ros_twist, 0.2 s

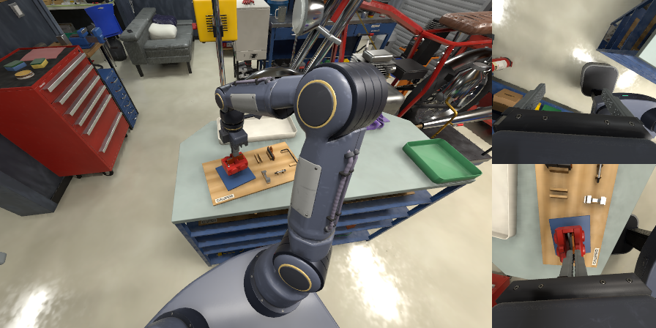R 455 -233 160, 0 -1 -100, -100 2 0, 3. L 335 380 286, 0 0 -100, 0 -100 0, 110. Base. Head -30 51. Camera 38 -38 658, 54 -32 -78, -50 -87 0

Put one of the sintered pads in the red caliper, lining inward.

right_twist: {linear: {x: 0.000, y: 0.004, z: -0.026}, angular: {x: 0.00, y: 0.00, z: 0.00}}
right_gripper: {position: 0.000}
left_twist: {linear: {x: 0.000, y: 0.000, z: 0.000}, angular: {x: 0.00, y: 0.00, z: 0.00}}
left_gripper: {position: 0.110}
cmd_vel: {linear: {x: 0.000, y: 0.000}, angular: {z: 0.00}}
head: {pan: 0.00, tilt: 0.00}
